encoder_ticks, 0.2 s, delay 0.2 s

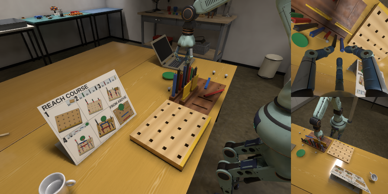R joints 1 20 91 0 59 -91, 501 -13 1004, 0 0 -100, 2 100 0, 32, tips 0 -25 147, 21 12 146, -21 12 146. Torso joints 248. Base. Camera 182 848 1373, 47 -67 -58, -82 -57 -1
2065,2278,3087,2051,2722,1018,32,0,-25,147,21,12,146,-21,12,146,248,0,0,2048

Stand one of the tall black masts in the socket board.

2087,2341,3047,2053,2696,1000,33,0,-24,146,21,12,146,-21,12,146,248,0,0,2048
